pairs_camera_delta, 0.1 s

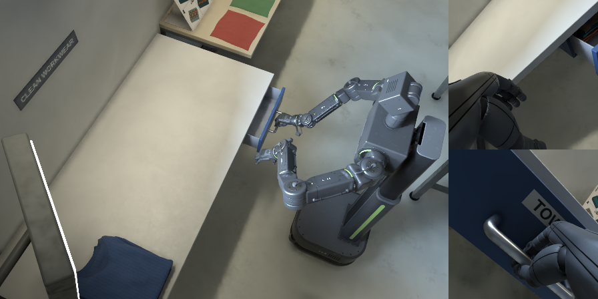R 300 -141 2344, -39 31 87, -83 -52 -18, 0, tips 13 38 102, 18 43 106, 4 35 102, -10 36 101, -23 47 92. L 206 53 1979, 10 53 84, 92 28 -28, 58, tips 12 -4 104, 18 -75 105, 4 -74 105, -10 -75 102, -23 -77 91. Base. Camera 2641, 3 -49 -87

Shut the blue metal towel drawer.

R: position x=-27 y=-10 z=+1 rotation rx=+0.1 ry=+0.0 rz=+0.1 thumb thumb_x=+5 thumb_y=+28 thumb_z=-17 index index_x=-3 index_y=-21 index_z=-10 middle middle_x=+0 middle_y=-3 middle_z=-2 ring ring_x=+1 ring_y=-2 ring_z=-1 little little_x=+0 little_y=+0 little_z=-1 | L: position x=+0 y=+0 z=+0 grip=+1 thumb thumb_x=+0 thumb_y=+1 thumb_z=+0 index index_x=+0 index_y=+0 index_z=+0 ring ring_x=+0 ring_y=+0 ring_z=+0 little little_x=+0 little_y=+0 little_z=+0
